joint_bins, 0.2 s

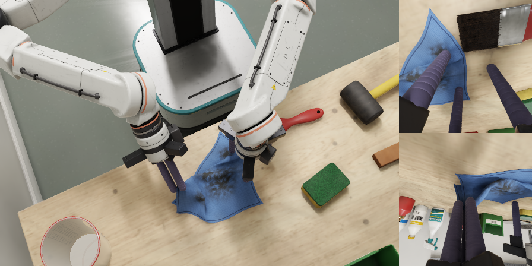R joints 112 67 78 109 53 75 142, 706 -322 974, 65 5 -76, -70 45 -56, 9. L joints 108 -16 65 32 -21 -109 78, 708 -145 926, 0 0 -100, 3 100 0, 75. Torso joints 603. Camera 981 -335 1958, -35 10 -93, 42 91 -5

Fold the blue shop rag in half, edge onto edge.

128 128 128 128 128 128 128 9 127 129 128 130 126 130 115 155 128
